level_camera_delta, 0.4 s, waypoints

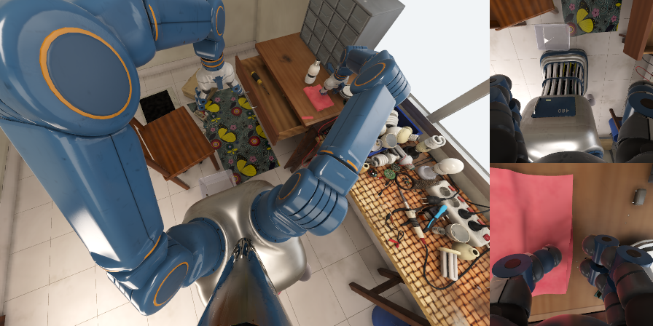R 432 641 647, 11 97 22, 92 -18 35, 19, tips 0 -22 116, 15 20 117, -15 20 117. L -84 425 403, 0 100 0, 93 0 36, 115, tips 0 72 116, 15 -71 117, -15 -71 117. Camera 812, 0 93 36, 100 0 0

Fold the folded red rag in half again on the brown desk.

R502481501500500500501t500499500i500500500m500500500 L500500500
